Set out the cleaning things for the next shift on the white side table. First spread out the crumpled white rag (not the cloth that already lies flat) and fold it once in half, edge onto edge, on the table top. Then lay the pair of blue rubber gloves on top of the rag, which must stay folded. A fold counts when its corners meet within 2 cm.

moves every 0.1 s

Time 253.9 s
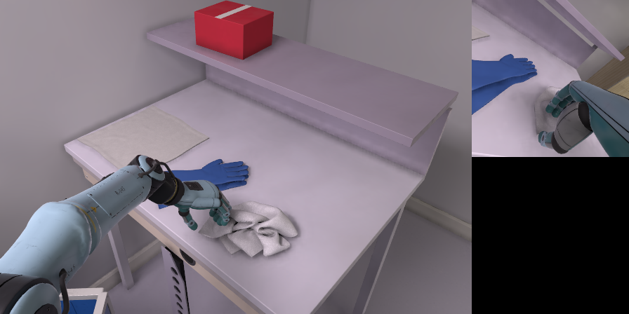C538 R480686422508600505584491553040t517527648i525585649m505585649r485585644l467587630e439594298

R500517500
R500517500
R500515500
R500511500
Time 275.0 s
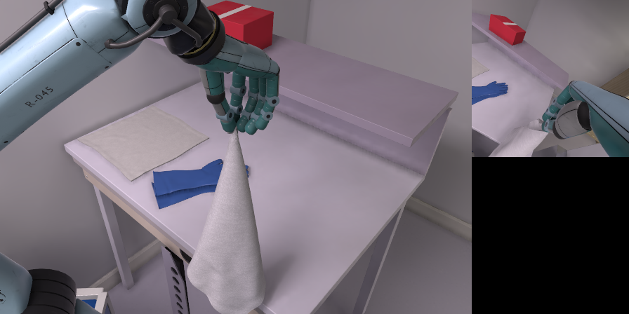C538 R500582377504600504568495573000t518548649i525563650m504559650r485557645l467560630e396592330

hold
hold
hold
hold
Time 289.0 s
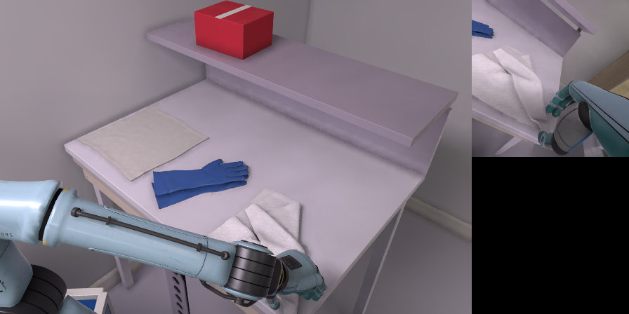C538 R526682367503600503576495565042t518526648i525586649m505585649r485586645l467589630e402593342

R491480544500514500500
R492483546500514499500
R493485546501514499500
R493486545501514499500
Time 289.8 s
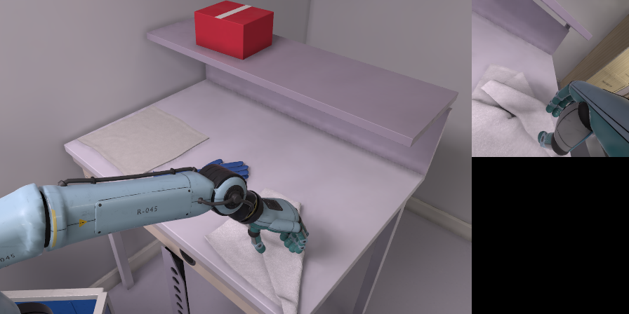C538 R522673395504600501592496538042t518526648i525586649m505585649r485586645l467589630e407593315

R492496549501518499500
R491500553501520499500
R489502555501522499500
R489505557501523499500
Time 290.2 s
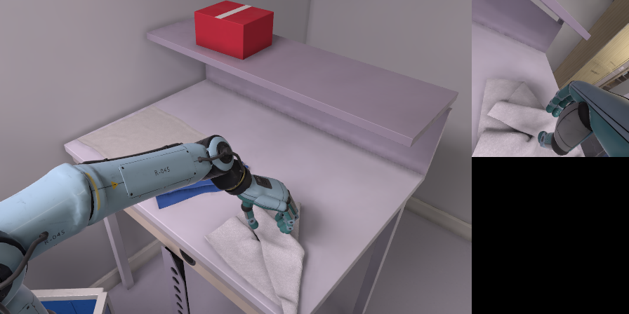C538 R519673411505600500598495517042t518526648i525586649m505585649r485586645l467589630e424589314

R488505557501523499500
R488507557501523500500
R487509555501521500500
R487516548500517501500
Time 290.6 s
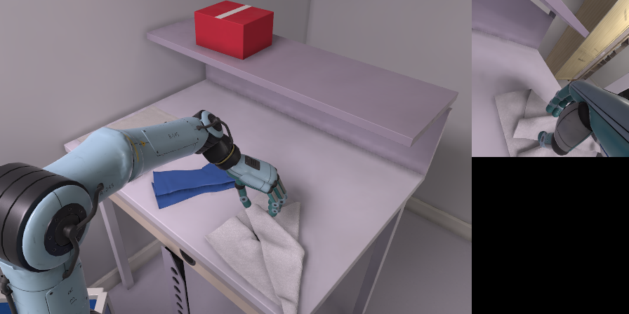C538 R515675429506600499600494493042t518526648i525586649m505585649r485586645l467589630e439586330

R488520538500511501500
R491517523
R495511512
hold
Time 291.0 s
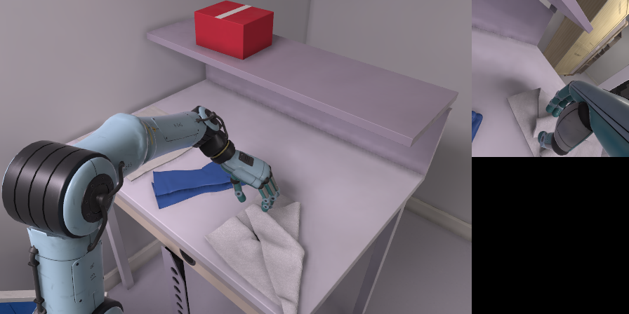C538 R513680436505600499599495486042t518526648i525586649m505585649r485586645l467589630e445585341

hold
R500500500500500500500
hold
R500500500500499499500t499501500i500499500m500498500r500498500l500498500
R498503499500493498500t499504500i500496500m500495500r500495500l500496500
R497507499500487498500r500495500l500495500
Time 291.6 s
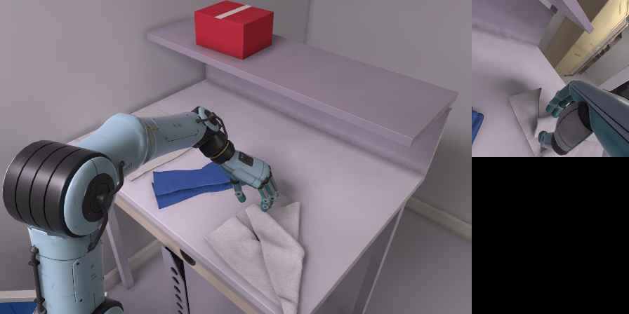C538 R513681437506600499599494487039t518527648i525584649m505583649r485584645l467587630e445585341

R495510498501481497500t500504500i500496500m500496500l500496500
R495513498501479497500t501500500i501500500m501500500
R495516497501479496500t501504500i500498500m500499500
R496519498501480496500t500500501i500499500
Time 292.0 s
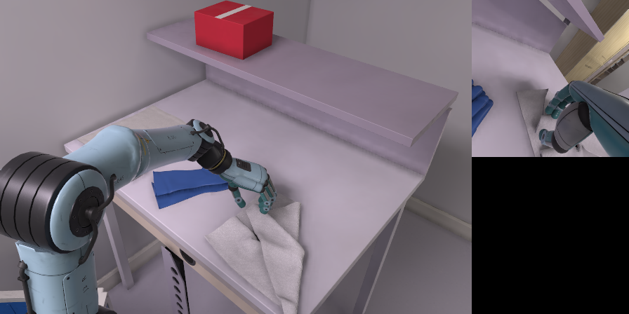C538 R512684436509600501599491508032t518531648i525581649m505580649r485581645l467583630e443586335

R497520498t500501500i500499500
R498519499t500506499i500496500m500497500r500494500l500494500
Rt500501500i500499500m500500501r500499500l500499500
R500507499500499500500m500501500r500501500l500501500
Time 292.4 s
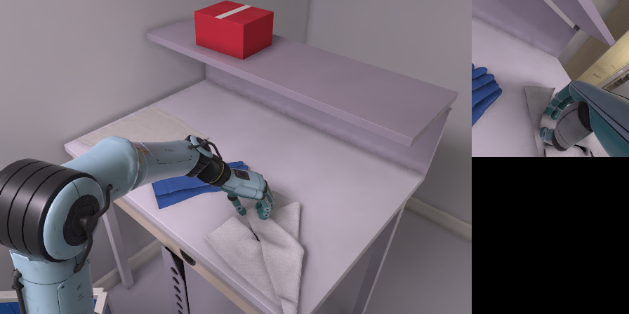C538 R511690436511599502597489520026t518535647i525578649m505578649r485577645l467580630e442587334

R500502500
hold
R500501500t500499500
hold
Rt500503500i500499500m500499501r500497500l500497500
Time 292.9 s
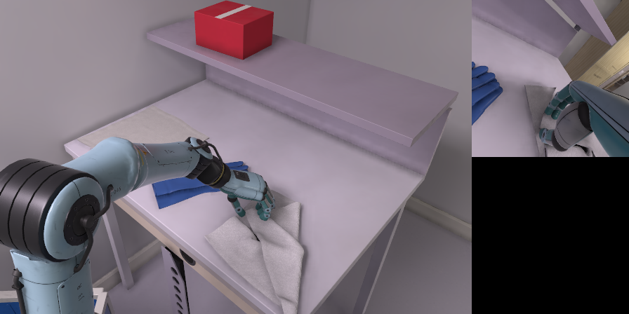C538 R511691436511599502597488520029t518532648i525579649m505579649r485580645l467582630e442587334

Rt500505500i500496500m500496500r500495500l500495500
Rt500505500r500495500l500494500
Rt500505500i500496500m500495500r500494500l500494500
Rt500504500i500496500m500496500r500494500l500494500
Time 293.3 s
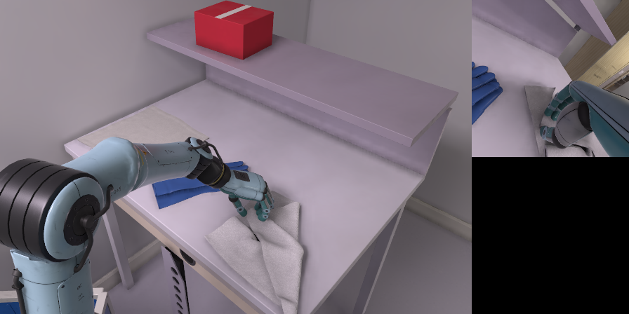C538 R511691436511599502597488520020t518537648i525575649m505575649r485574645l467576630e442587334

Rt500505500i500496500m500496500r500494500l501494500
Rt500505500i500495500m500495500r500494500l501494500
Rt500505500i500495500r500494500l500494500
Rt500505500i500495500m500495500r500494500l500494500
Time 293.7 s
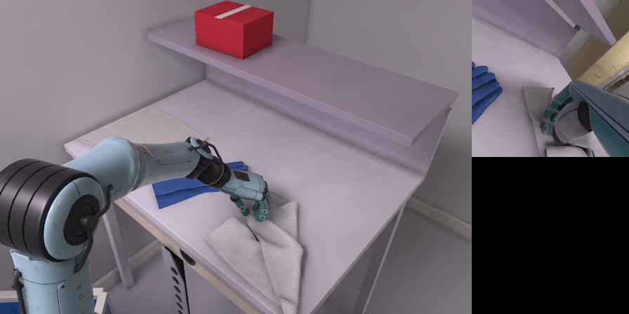C538 R511691436511599502597488520009t518543648i525570649m505570649r485566645l467568630e442587334

Rt500505500i500495500m500495500r500494500l500494500
Rt500505500i500495500m500495500r500494500l500494500
Rt499505500i500494500m500495500r500495499
Rt499507500i500493500m500495500
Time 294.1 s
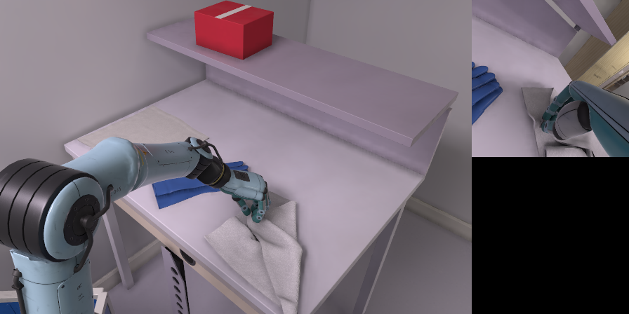C538 R511691436511599502597488520001t518547649i525565650m505565649r485559645l467561630e442587334

Rt500508499i500492499m500494500
Rt500504498i500492498m500494499
Rt500508498i499495499m500498499
Rt501514496i499493498m501498498
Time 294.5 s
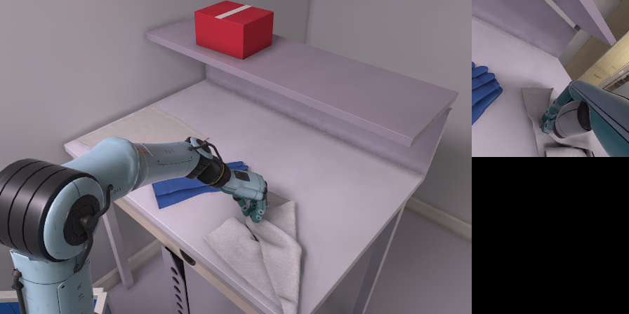C538 R511691436511599502597488520000t518546650i525562650m504562650r485558644l467560630e442587334

Rt501520494i499491497m501497498
R500499500t502522493i499489496m501495498
R502490500
R505481499500501501500
R509473498500502502500
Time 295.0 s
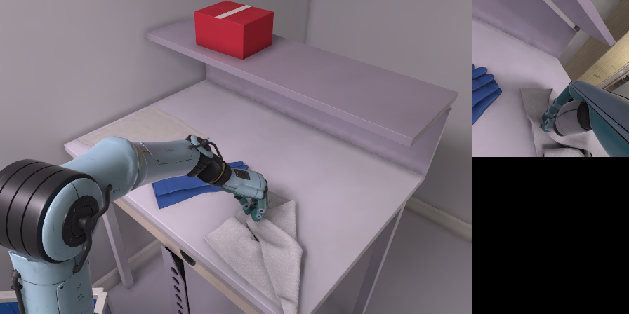C538 R511689436511599502597489520000t518548650i526563650m505562650r485558644l467560630e442587333

R513470498500503503500
R515471497500503503500
R514474498499503503500
R510483498
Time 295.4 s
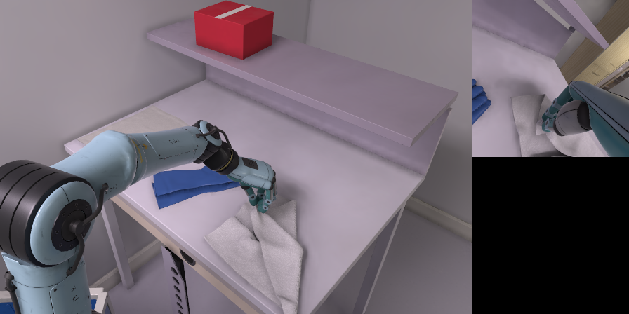C538 R515680435508600502598492517000t518550649i526560650m505563650r485558644l467560630e440586332

R505490499
R502496499500501500500
hold
hold
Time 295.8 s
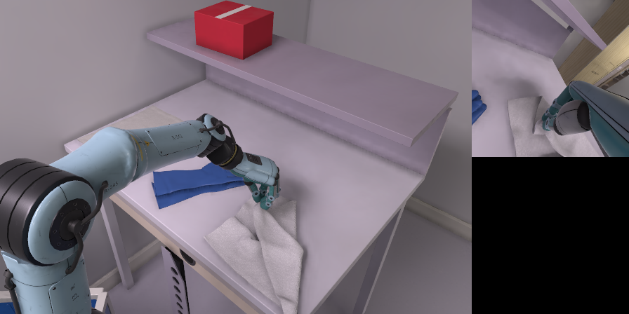C538 R517677435507600501599493516000t518550649i526560650m505563650r485558644l467560630e440586332

hold
hold
hold
Rm500494497
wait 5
R513495499500501500500
R528489497500502501500
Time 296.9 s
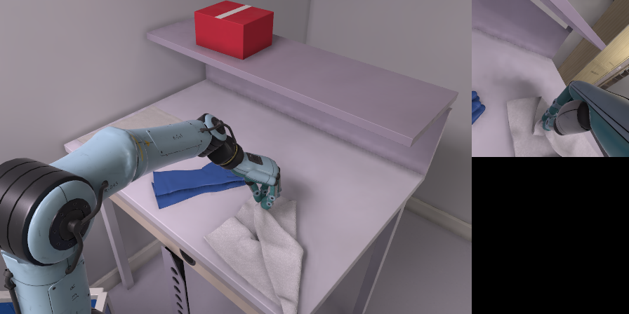C538 R518677434507600501599493515000t517551649i526560650m505563650r485558644l467560630e440586332

R543484495500503501500
R551482494500504500500
R556485493500505500500
R559489493500505500500
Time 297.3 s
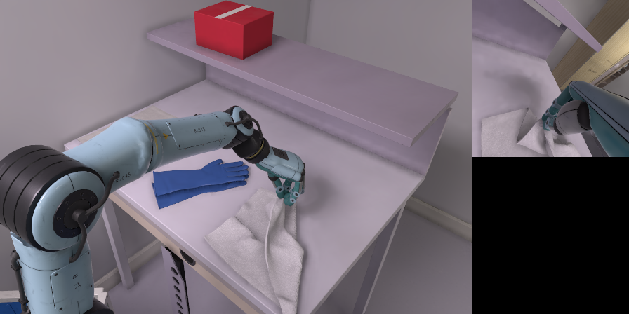C538 R534672433506600501599494511000t517551649i526560650m505563650r485558644l467560630e442585337

R560494493499505500500
R561498493499505499500
R561503493500505499500
R560508493500505499500
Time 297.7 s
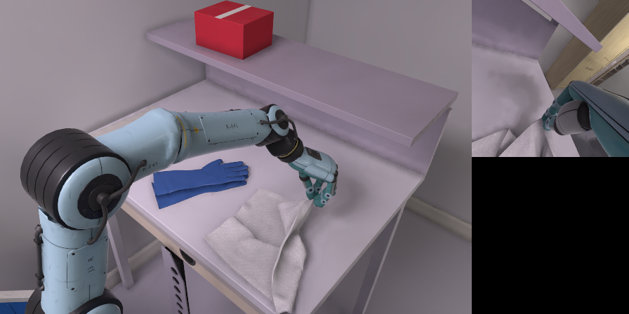C538 R553671430505600500600495506000t517551649i526560650m505563650r485558644l467560630e448585346

R559515493500505500500
R557520493500505500500
R556525493500504499500
R553528493500504499500
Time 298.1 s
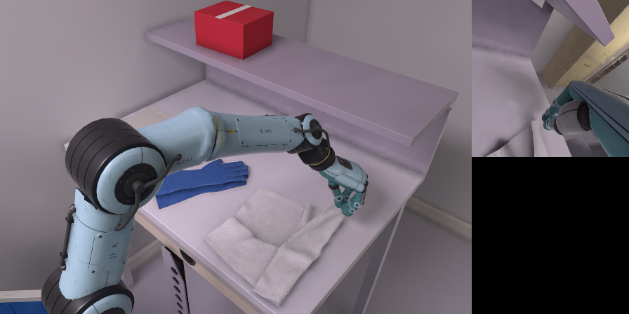C538 R571677428504600500600496501000t516552649i526561650m505561649r485558644l467560630e459586354

R546530494
R538531496500503499500
R529529497
R521526498t501499499i499500499m500501500r500504500l500504500
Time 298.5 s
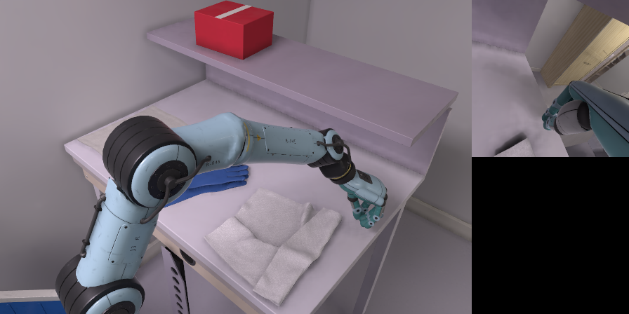C538 R583686426505600500600495498000t516552649i526561650m505561649r485558644l467560630e469589360

R513519498
hold
Rt502505499i500496499m500499500
Rt502505499
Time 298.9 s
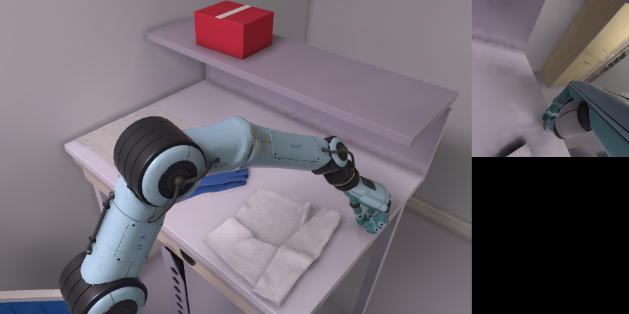C538 R585690426505600500600495498000t517550648i525562650m505561649r485562644l467564630e472591362

Rt502504499i500497499
Rt501502499
hold
hold
Rt501504499
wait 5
Rt501503499i500498499
hold
R496493502500497500500
R488481506500493500500
